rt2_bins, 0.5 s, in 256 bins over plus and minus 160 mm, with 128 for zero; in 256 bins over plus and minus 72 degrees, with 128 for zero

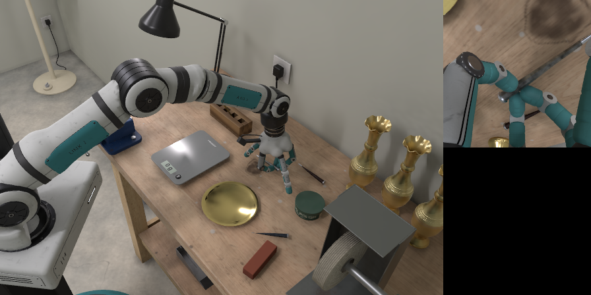R 636 406 43, 10 -3 -99, 76 65 6, 8, tips 0 -13 133, 103 -34 137, 7 9 133, -7 10 133, -103 -33 138. Camera 574 -495 986, -8 72 -69, 99 11 0

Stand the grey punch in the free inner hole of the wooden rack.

0 108 203 181 107 99 157 249 128 128 128 126 129 129 128 128 128 128 128 128 128 128 128
